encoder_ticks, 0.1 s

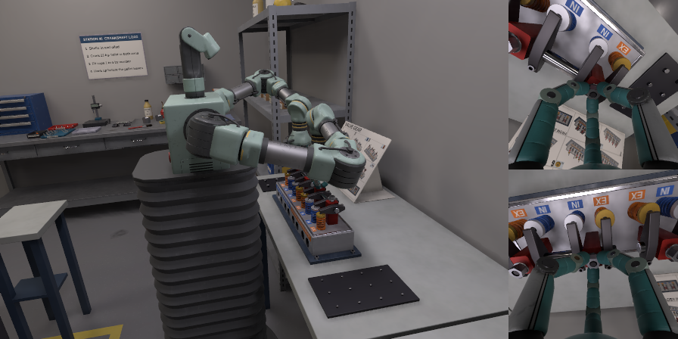R joints 74 21 -71 113 -152 137 164, 424 -52 177, 0 0 -100, 61 79 0, 12, tips 0 -14 146, 12 7 146, -12 7 146. L joints 108 38 -116 120 -109 83 -151, 424 172 177, 0 0 -100, -91 42 0, 12, tips 0 14 146, 12 -7 146, -11 -8 146. Torso joints 461. Base. Camera 34 -1056 625, 15 93 -34, 98 -18 -6
2885,2284,1239,3333,322,3609,3915,12,0,-14,146,12,7,146,-12,7,146,3274,2482,727,3414,806,2996,330,12,0,14,146,12,-7,146,-11,-8,146,461,0,0,2048

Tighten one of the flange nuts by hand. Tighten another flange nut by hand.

2916,2291,1204,3333,383,3551,3732,0,0,-13,145,11,6,145,-11,6,145,3258,2488,752,3416,791,3019,552,0,0,14,146,12,-7,146,-11,-8,146,461,0,0,2048
